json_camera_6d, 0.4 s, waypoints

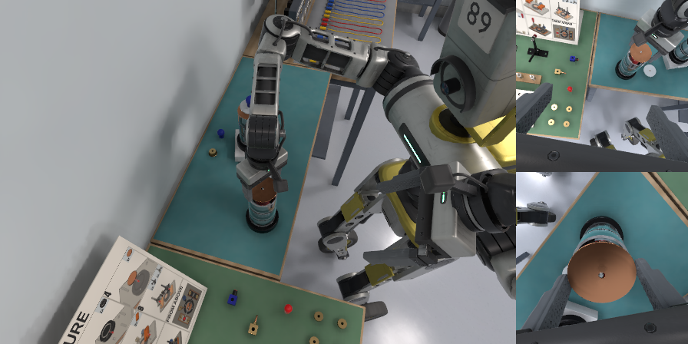R 10 36 789, 1 54 84, -78 53 -34, 75. L 184 72 478, -55 27 79, 35 -79 51, 110. Base. Camera 867, -1 -54 -84
{"right": {"position": [0.010, 0.036, 0.789], "rotation": [0.629, 0.651, -0.425, -0.777, 0.531, -0.337], "gripper": 0.075}, "left": {"position": [0.184, 0.072, 0.478], "rotation": [-0.759, -0.553, -0.344, 0.346, -0.790, 0.507], "gripper": 0.110}, "base": [0.000, 0.000, 0.000]}

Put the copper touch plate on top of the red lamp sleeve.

{"right": {"position": [0.011, 0.050, 0.808], "rotation": [0.631, 0.648, -0.426, -0.776, 0.533, -0.338], "gripper": 0.063}, "left": {"position": [0.184, 0.073, 0.478], "rotation": [-0.760, -0.552, -0.344, 0.344, -0.790, 0.508], "gripper": 0.110}, "base": [0.000, 0.000, 0.000]}
